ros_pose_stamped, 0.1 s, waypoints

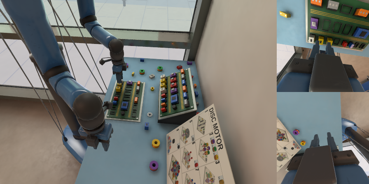R 323 -419 189, 0 0 -100, -100 1 0, 30. L 254 57 88, 0 0 -100, 8 -100 0, 25. Base. Camera 513 -674 761, -14 69 -72, 98 19 0
right_pose: {position: {x: 0.3231, y: -0.4187, z: 0.1890}, orientation: {x: 0.705, y: -0.709, z: 0.000, w: 0.001}}
right_gripper: {position: 0.0300}
left_pose: {position: {x: 0.2538, y: 0.0570, z: 0.0881}, orientation: {x: 0.999, y: 0.041, z: 0.001, w: 0.000}}
left_gripper: {position: 0.0250}
base: {forward: 0.0000, left: 0.0000, turn_left: 0.000}

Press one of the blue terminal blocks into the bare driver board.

right_pose: {position: {x: 0.3225, y: -0.4183, z: 0.1891}, orientation: {x: 0.710, y: -0.704, z: -0.002, w: 0.001}}
left_pose: {position: {x: 0.2682, y: 0.1120, z: 0.0920}, orientation: {x: 0.999, y: 0.041, z: 0.003, w: -0.002}}
base: {forward: 0.0000, left: 0.0000, turn_left: -0.001}
